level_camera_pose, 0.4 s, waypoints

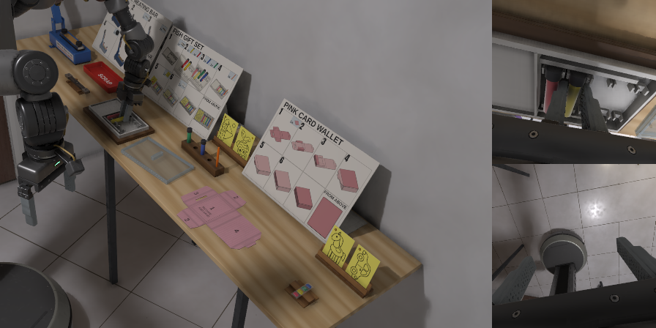R -304 795 876, 0 100 0, -39 0 -92, 110. L -323 1195 1822, -20 96 -17, 64 0 -77, 19. Base. Camera 1226, 7 60 80, 99 -11 0
R424699469500600500461500408110 L419799706480596483564500423019 B500500500

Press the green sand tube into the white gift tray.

L419797705
